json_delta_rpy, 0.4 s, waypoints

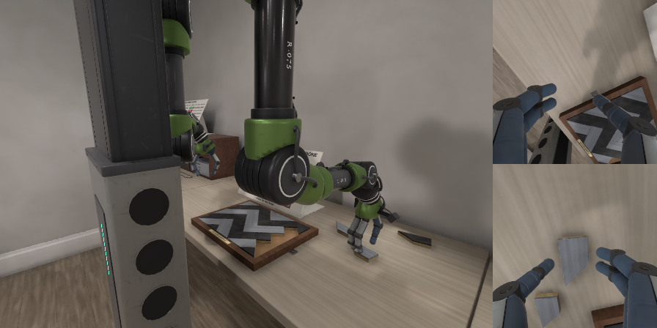R 463 -224 843, -3 0 -100, -99 16 3, 60, tips 0 -39 145, 12 38 146, -12 38 147. L 282 427 970, -3 2 -100, 82 -56 -3, 52, tips 0 35 145, 12 -34 146, -12 -34 146. Base. Camera -217 -501 1235, 61 76 -21, 78 -62 -1

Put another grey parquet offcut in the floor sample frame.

{"right": {"position": {"x": 1.5, "y": 0.2, "z": -22.0}, "grip": 0.48, "thumb": {"thumb_x": 0.0, "thumb_y": -0.3, "thumb_z": 0.4}, "index": {"index_x": 0.0, "index_y": -0.3, "index_z": 0.0}, "middle": {"middle_x": 0.0, "middle_y": -0.1, "middle_z": 0.1}}, "left": {"position": {"x": 0.0, "y": 0.2, "z": -0.6}, "thumb": {"thumb_x": 0.0, "thumb_y": -0.5, "thumb_z": 0.1}, "index": {"index_x": 0.0, "index_y": 0.3, "index_z": 0.1}, "middle": {"middle_x": 0.0, "middle_y": 0.3, "middle_z": 0.1}}, "base": {"forward": 0.0, "left": -0.1, "turn_left": 0.0}}
